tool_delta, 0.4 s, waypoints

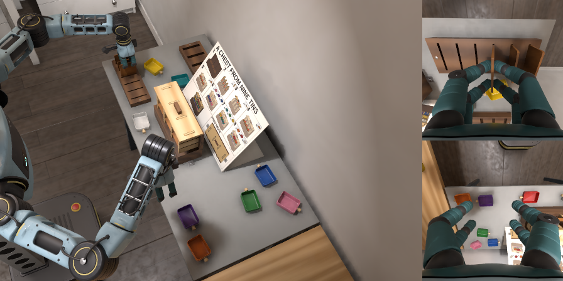R -64 1062 462, 0 100 0, -42 0 91, 60, tips 19 -38 131, 19 38 131, -19 38 131, -19 -38 131. L -252 1248 1097, 0 100 1, -42 -1 91, 0, tips 19 7 130, 19 -7 130, -19 -7 131, -19 6 131. Base. Camera 1352, 7 86 51, 100 -8 0

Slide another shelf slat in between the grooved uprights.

R500499501500500501501t500500500i500500500m500500500r500500500 L500500480501500501500t500479488i500533476m500534476r500465474 B500500500
